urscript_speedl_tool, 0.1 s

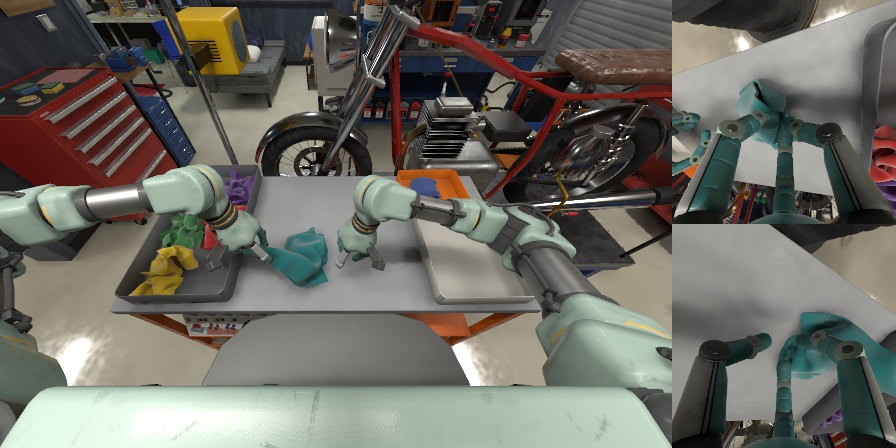R 29 542 308, -22 97 1, -97 -22 7, 32, tips 0 -25 145, 21 12 145, -21 12 145. L -188 504 292, 26 97 0, -93 25 -27, 0, tips 0 5 145, 13 -7 145, -5 -1 145. Base. Head 0 52. Camera 1533, 0 79 61, 100 0 0

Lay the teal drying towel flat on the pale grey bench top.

speedl(in_tool([0.061, 0.079, 0.112, 0.27, -0.06, 0.54]), a=5) # right
rq_move(179) # right
set_thumb([0.000, -0.016, 0.006]) # right
set_index([0.014, 0.007, 0.006]) # right
set_middle([-0.020, 0.011, 0.006]) # right
speedl(in_tool([0.000, 0.000, 0.000, 0.00, 0.00, 0.00]), a=5) # left
rq_move(227) # left
set_thumb([0.000, 0.000, 0.000]) # left
set_index([0.000, 0.000, 0.000]) # left
set_middle([0.000, 0.000, 0.000]) # left
set_base([0.000, 0.000, 0.00])
set_head([0.00, 0.00])
